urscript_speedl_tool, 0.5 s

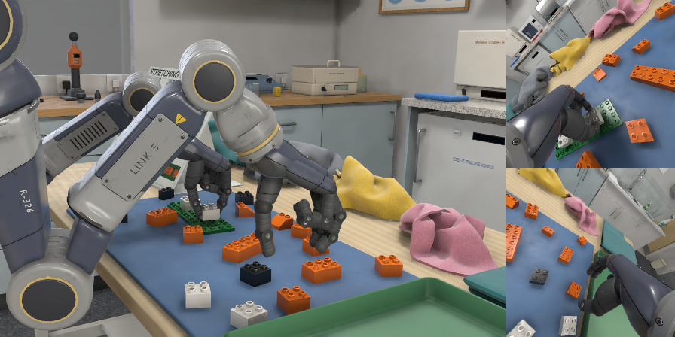R 56 240 670, 0 100 0, 92 0 38, 52, tips 15 13 124, 24 80 125, 6 80 125, -10 40 66, -21 40 60. L -74 296 999, 0 100 0, -90 0 -44, 11, tips 15 -29 124, 15 -64 126, 6 -45 63, -10 -42 56, -22 -42 51. Base. Camera 338, 0 22 98, 100 -2 0

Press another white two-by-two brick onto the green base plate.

speedl(in_tool([0.000, 0.000, 0.000, 0.00, 0.00, 0.00]), a=5) # right
rq_move(116) # right
set_thumb([0.000, 0.000, 0.000]) # right
set_index([0.000, 0.000, 0.000]) # right
set_middle([0.000, 0.000, 0.000]) # right
set_ring([0.000, 0.000, 0.000]) # right
set_little([0.000, 0.000, 0.000]) # right
speedl(in_tool([-0.003, 0.001, 0.008, 0.05, 0.00, 0.00]), a=5) # left
rq_move(255) # left
set_thumb([0.000, 0.000, 0.000]) # left
set_index([0.000, 0.000, 0.000]) # left
set_middle([0.000, 0.000, 0.000]) # left
set_ring([0.000, 0.000, 0.000]) # left
set_little([0.000, 0.000, 0.000]) # left
set_base([0.000, 0.000, 0.000])
